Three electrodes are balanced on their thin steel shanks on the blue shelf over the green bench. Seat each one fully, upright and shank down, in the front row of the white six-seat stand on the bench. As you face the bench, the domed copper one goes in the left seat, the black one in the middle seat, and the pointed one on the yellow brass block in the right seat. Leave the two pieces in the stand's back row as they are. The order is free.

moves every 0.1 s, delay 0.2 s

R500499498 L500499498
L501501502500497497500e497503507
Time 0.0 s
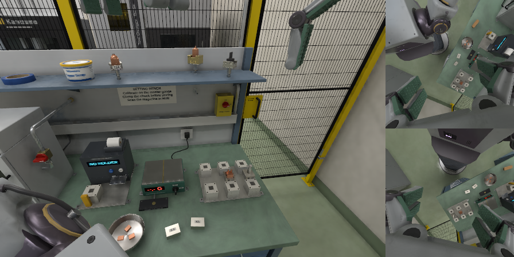C531 R544510298500600500421500561112e603495228 L482497312501600500420501560112e400488279

L503504508500493492500e490510516
L504509517499487486500e482518519
L505513527498482480497e475524515
L504516533498479476500e471530511
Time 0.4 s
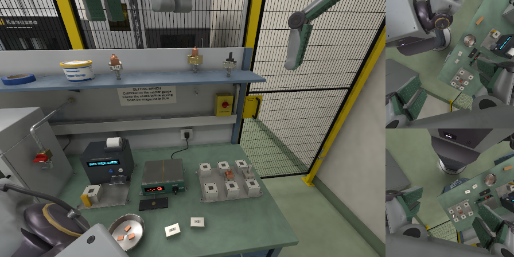C531 R544510298500600500421500561112e603495228 L483499315509600500416507554112e397491282

L503516535497478475500e469536509
L502516534497479475500e470540508
L501515533497479475500e472541506
L501513531497481477500e475539503
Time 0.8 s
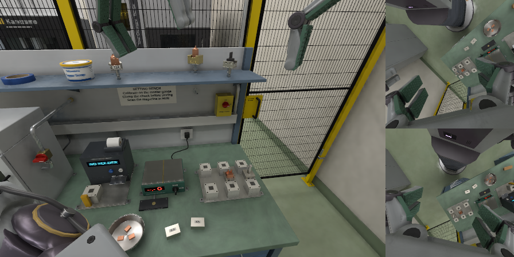C531 R544510298500600500421500561112e603495228 L485506330542591503412540526109e386503287

L499512529497482479500e479536499
L498512528497483480496e482534494
L496512528497484480500e484531488
L495512528496484480500e487522478
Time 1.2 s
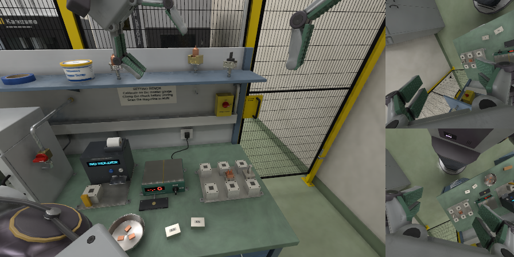C531 R544510298500600500421500561112e604495228 L485513344567573513427568500109e375520288

L493511529496483479500e490515470
L491512531496482478500e492515471
R501499497 L489513533496481477500e493517474
L486514535496480475500e494518476
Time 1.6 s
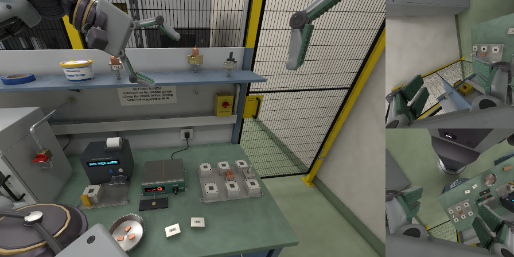C531 R544510298500600500421500561112e604495228 L482519357582550527454586480105e369531280

L483514538496480473496e495516478
L480513539496479472500e497515484
R500499498 L477514538496479473495e497515489
L473512537496478473500
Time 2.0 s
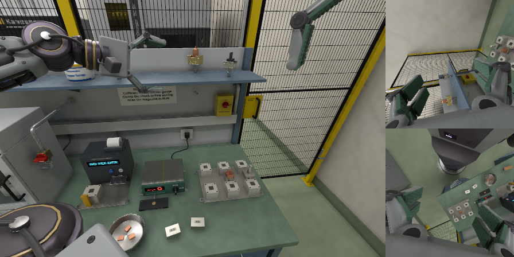C531 R544510298500600500421500561112e604495228 L476525374585520549497594466102e366539270

L470510537497478473500
L467510537497477473500
L463508538496476474497
L460506537496475476500
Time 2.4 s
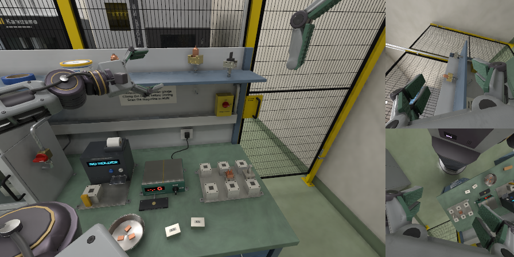C531 R544510298500600500421500561112e604495228 L465531390568492573544583468100e365546268

L458504536495475477500e501494520
L458501534493474477500e502490525
L457498533491474477497e505487530
L458496532489474478507e506489534
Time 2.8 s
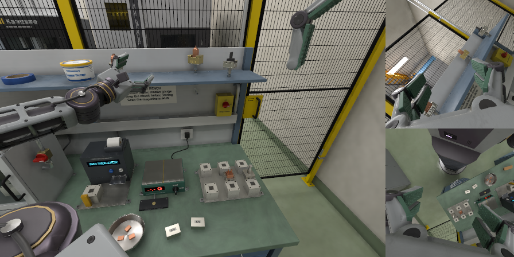C531 R544510298500600500421500561112e604496228 L448534407533479592580559485097e365548274

L460494531488474478500e507494539
L464491530487475479500e510498545
L467490529486476478500e512507550
L471489527486478478500
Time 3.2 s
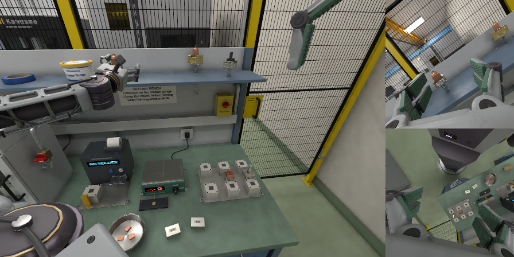C531 R544510298500600500421500561112e604495228 L430533421491491599595529511094e367544287

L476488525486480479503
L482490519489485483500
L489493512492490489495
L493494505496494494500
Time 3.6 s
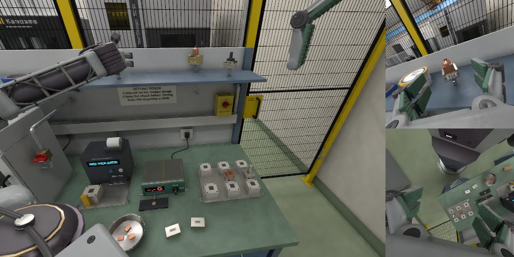C531 R544510298500600500421500561112e604495227 L419530433463518591593505537097e373547308

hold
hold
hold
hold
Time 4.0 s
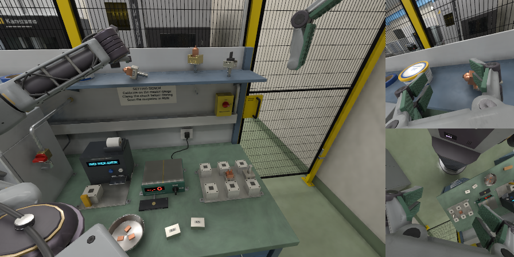C531 R544510297500600500421500561112e604495227 L417529435459526587590500543092e377550316

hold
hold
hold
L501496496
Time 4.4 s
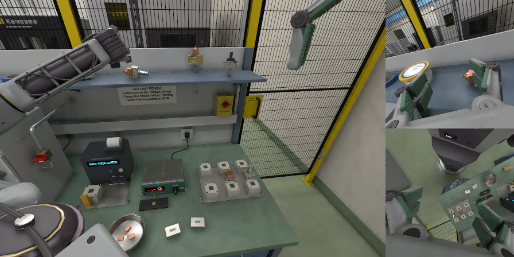C531 R544510298500600500421500561112e604495227 L417529436458526587590500543092e377550316

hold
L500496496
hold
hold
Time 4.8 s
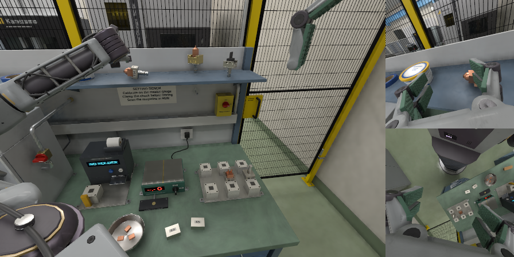C531 R544510298500600500421500561112e604495227 L417528435458526587590500543092e377550316

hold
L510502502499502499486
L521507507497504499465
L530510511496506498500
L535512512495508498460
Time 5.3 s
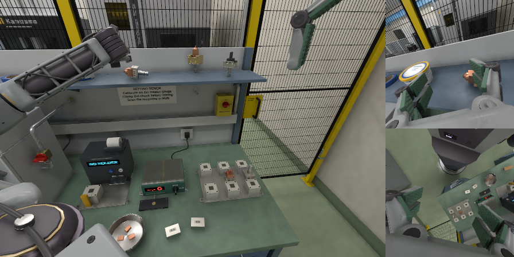C531 R544510298500600500421500561112e604495227 L418528436459527587591500542090e377550317

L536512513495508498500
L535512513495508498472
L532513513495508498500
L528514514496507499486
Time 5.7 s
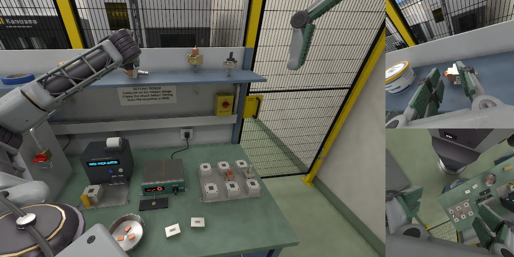C531 R544510298500600500421500561112e604495227 L432534442469534589595500533036e383554326

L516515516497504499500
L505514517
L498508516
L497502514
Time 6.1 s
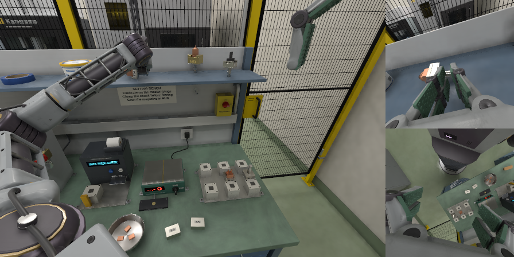C531 R544510297500600500421500561112e604495227 L443541449478541589597500524014e389557333

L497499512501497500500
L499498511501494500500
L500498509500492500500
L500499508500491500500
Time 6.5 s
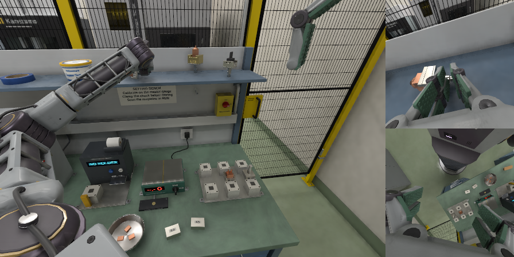C531 R544510297500600500421500561112e604495227 L442544456477541588597500525013e393559336

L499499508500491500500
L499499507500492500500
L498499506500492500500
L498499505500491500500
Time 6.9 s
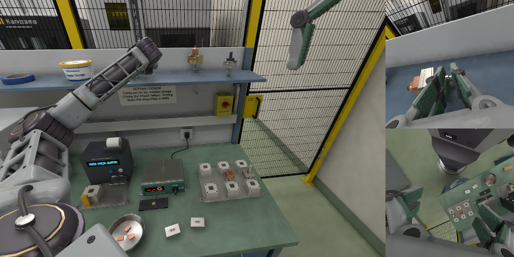C531 R544510298500600500421500561112e603495227 L442544461466541585593500537014e401562343

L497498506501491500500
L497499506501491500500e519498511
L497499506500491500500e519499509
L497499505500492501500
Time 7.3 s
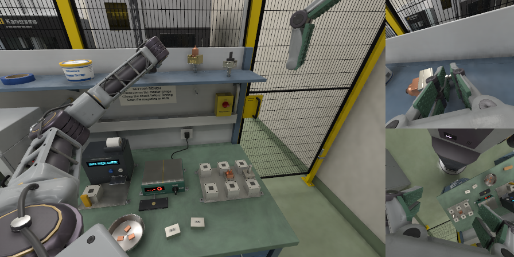C531 R544510297500600500421500561112e603495227 L441544464456541580587500549013e409563348

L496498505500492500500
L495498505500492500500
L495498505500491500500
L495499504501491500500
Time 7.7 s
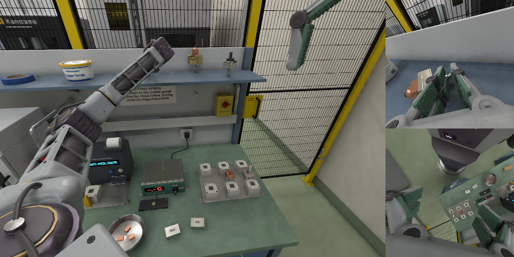C531 R544511297500600500421500561112e603495227 L440544467446541573580500559013e416563351

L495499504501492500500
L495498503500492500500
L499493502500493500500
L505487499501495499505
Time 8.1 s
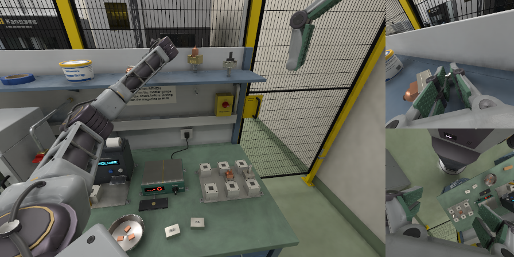C531 R544511297500600500421500561112e603495227 L438544470437541566572500569013e424562354

L508478494504497494500
L509471491507498488509
L508466489509497482500
L506465488510496478507
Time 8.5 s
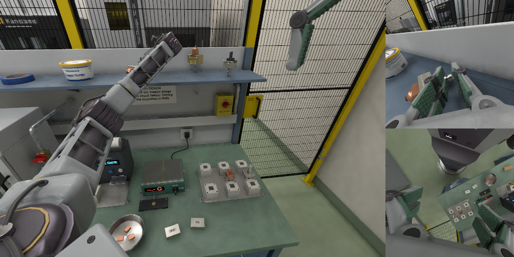C531 R544511297500600500421500561112e603495226 L439540470433542561566496575018e431559356

L502474487510494476500
L498484488510493476506
L494491488509492476500
L492495488508492476506
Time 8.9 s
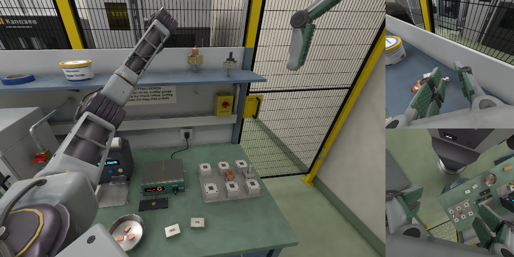C531 R544510297500600500421500561112e603495227 L441527466444552564555466576032e433554357

L491498487507491475500
L491500486506490475507
L491501486504489475500
L490503486503488475506
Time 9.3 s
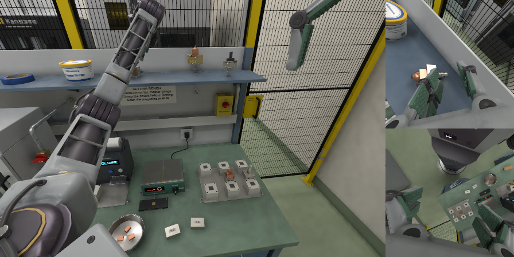C531 R544511297500600500421500561112e603495227 L439525462457563565528441576043e430555356

L490503486502487475500
L490503486501487475506
L489503486499486475500e496500498
L489504486498485476507
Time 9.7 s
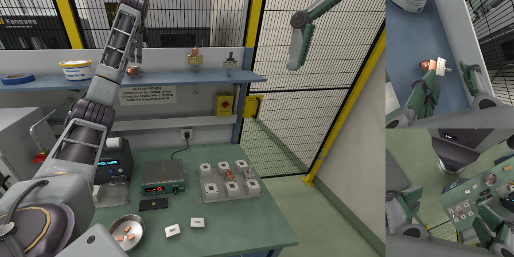C531 R544511297500600500421500561112e604495227 L434527457471572562490433573055e427558355

L488503485497484477500
L489504485496484478507
L490503486495484480500
L491503487494485481507e496494498
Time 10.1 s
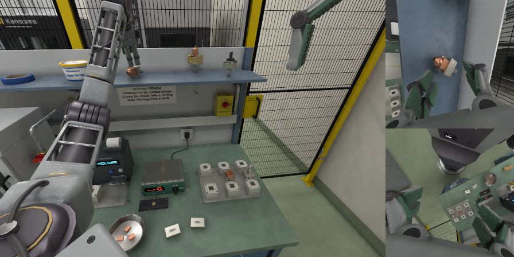C531 R544511297500600500421500561112e604495227 L430529451486581556451445568067e425558354

L492502487494485483500e482487494
L490502486493484484500e474483490
L489502486492485484506e474481488
L489502486491485485500e480483488
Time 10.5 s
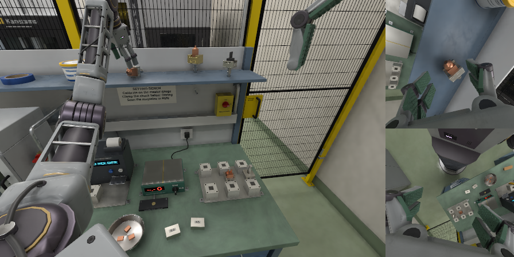C531 R544511297500600500421500561112e604495227 L425531446497588547424468556080e421556353

L490502487491485486503e484482490
L493502489493487489500e487486492
L495501492495491493500e493490495
L498499495497496496500
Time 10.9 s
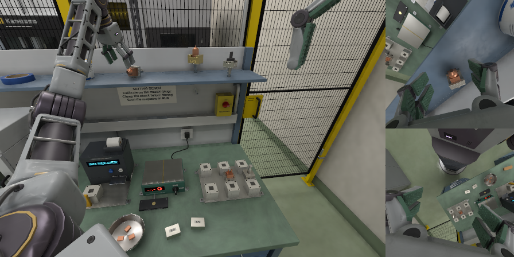C531 R544510297500600500421500561112e604495227 L421533442507593536408492538088e411549348

hold
L501498497
hold
L501499499500500500503
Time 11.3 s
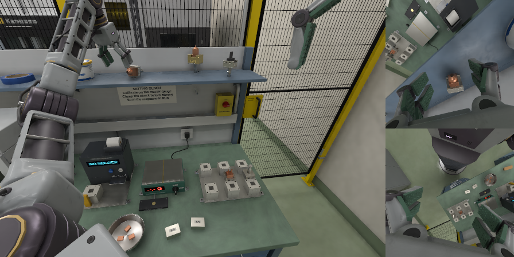C531 R544510297500600500421500561112e604495227 L420534440511594532405500530088e408546346

L503505507500502500503
L506511516501504501493
L508515523501504501500
L509516525500504500487
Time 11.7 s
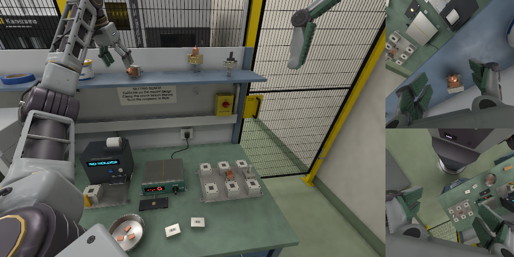C531 R544510297500600500421500561112e604495227 L420535442511594532405500531091e409546347

L508514522
L507511517501501501494
L507508513
L505506509
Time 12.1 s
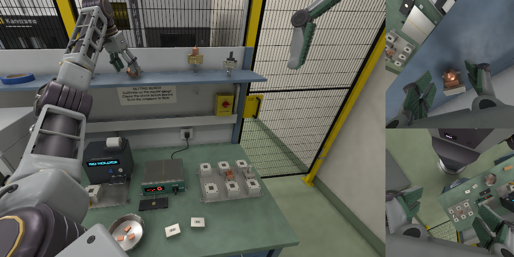C531 R544510297500600500421500561112e604495226 L423542452513594531407501537075e417543350

L503503504
hold
L501498498
L501498497501500500460
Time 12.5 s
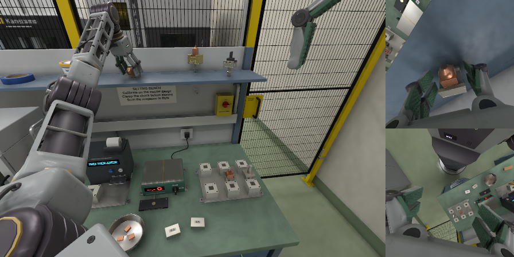C531 R544510297500600500421500561112e604495226 L425545458512594531407500537070e422541352

L501498497500500500460
L500498497500500500460
L501498497500500500460
L500498497501499500490
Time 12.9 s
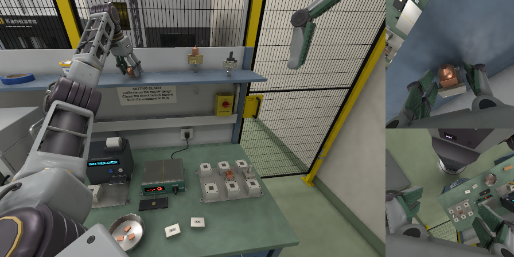C531 R544510297500600500421500561112e604495227 L425546458512594532407500537060e422542352

L500498497501499500490
L500498497500500500490
hold
hold
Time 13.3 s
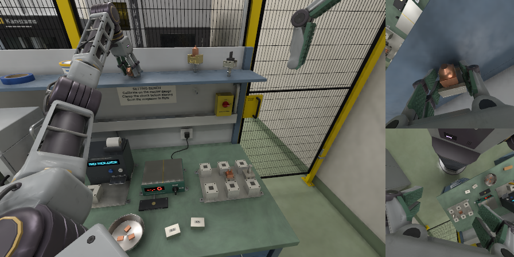C531 R544510297500600500421500561112e604495227 L425545458512594532407500536052e422542352

L502491488501503501500
L503484479502505502500
L504478471503507502500
L504473466503509502500
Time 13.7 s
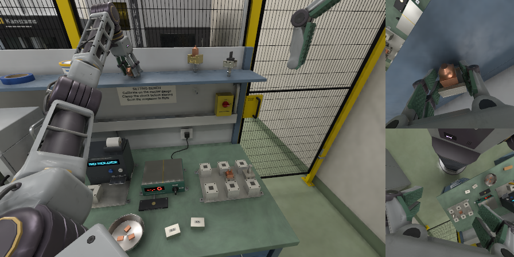C531 R544510297500600500421500561112e604495226 L425545457512594531407499538052e421542351

L505475463504511504500
L506480461505513505500
L506486461506514506500e470511483
L505489461507514507500
